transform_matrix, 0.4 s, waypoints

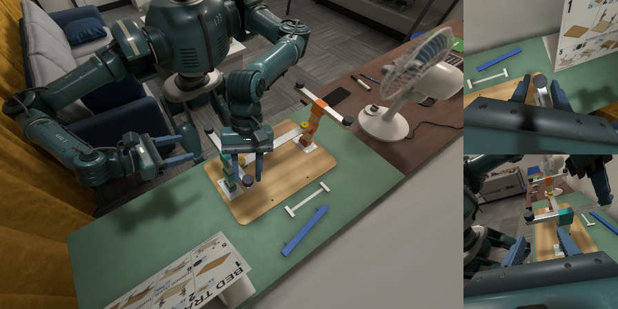R 410 -237 244, 1 93 -37, 100 -1 1, 62. L 578 -145 247, 42 -26 -87, -52 -86 0, 41. Base. Camera 763 -289 697, -48 27 -83, 55 84 -4
right matrix: -0.003 1.000 0.009 0.410 0.374 -0.008 0.927 -0.237 0.927 0.006 -0.374 0.244; gripper: 0.062
left matrix: 0.746 -0.518 0.418 0.578 -0.451 -0.855 -0.255 -0.145 0.490 0.002 -0.872 0.247; gripper: 0.041
base: 0.000 0.000 0.000

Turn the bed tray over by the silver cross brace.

right matrix: -0.002 1.000 0.008 0.408 0.373 -0.006 0.928 -0.278 0.928 0.004 -0.373 0.296
left matrix: 0.748 -0.517 0.417 0.572 -0.450 -0.856 -0.255 -0.141 0.488 0.003 -0.873 0.270; gripper: 0.051
